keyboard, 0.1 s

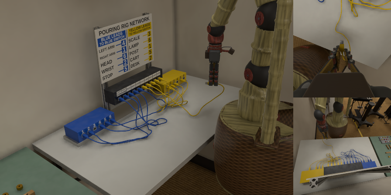R 310 663 1487, -1 100 0, 24 0 97, 14. Base. Camera 864, -2 44 90, 100 6 0

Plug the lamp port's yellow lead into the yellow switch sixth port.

> d7 f1 w14 e2 x6
